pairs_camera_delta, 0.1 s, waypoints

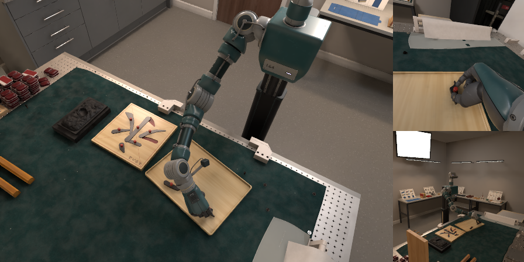R 46 303 1010, 34 51 79, 36 70 -61, 8, tips 15 30 125, 15 63 126, 6 44 74, -10 40 66, -21 39 59. Base. Camera 1811, 7 -62 -78

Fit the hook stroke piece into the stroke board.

position x=+0 y=+2 z=+2 rotation rx=+0.0 ry=+0.0 rz=+0.1 grip=-8 thumb thumb_x=+0 thumb_y=+6 thumb_z=+0 index index_x=+1 index_y=-7 index_z=+0 middle middle_x=+0 middle_y=+0 middle_z=+0 ring ring_x=+0 ring_y=+0 ring_z=-1 little little_x=+0 little_y=+0 little_z=+0 | base forward=+0 left=+0 turn_left=+0.0
